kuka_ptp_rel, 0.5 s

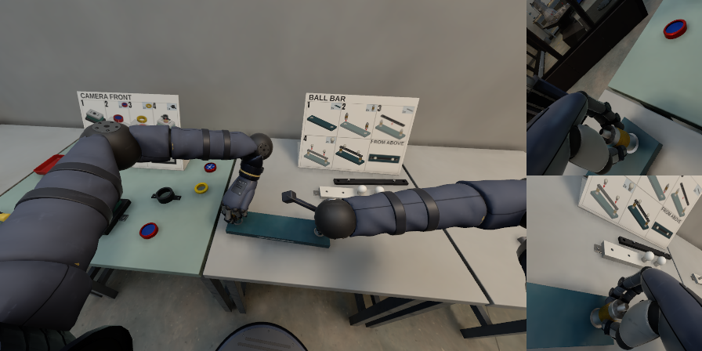R joints 88 34 -107 130 46 -98 123, 435 -121 65, 1 0 -100, 91 -41 1, 16, tips 15 31 124, 24 63 125, 4 62 125, -10 43 56, -22 42 51. L joints 90 24 -105 88 114 -105 -142, 439 139 65, -1 0 -100, 90 -45 -1, 17, tips 14 -30 124, 25 -62 125, 7 -62 125, -10 -43 56, -22 -42 51. Torso joints 694. Camera 130 11 557, 70 10 -71, 14 -99 0

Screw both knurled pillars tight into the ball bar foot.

R: PTP_REL {A1 0.15, A2 0.55, A3 -0.12, A4 0.30, A5 -0.42, A6 1.14, A7 -1.59}
R: GRIP(19.5)
R: SET_thumb({thumb_x -5.8, thumb_y -38.1, thumb_z 17.2})
R: SET_index({index_x 3.6, index_y 21.7, index_z 7.4})
R: SET_middle({middle_x -1.4, middle_y 18.0, middle_z 8.4})
L: PTP_REL {A1 -0.16, A2 0.47, A3 0.34, A4 -0.05, A5 0.54, A6 0.51, A7 1.00}
L: GRIP(20.2)
L: SET_thumb({thumb_x -3.6, thumb_y 32.1, thumb_z 12.5})
L: SET_index({index_x 3.7, index_y -18.2, index_z 6.1})
L: SET_middle({middle_x 1.4, middle_y -16.9, middle_z 7.2})
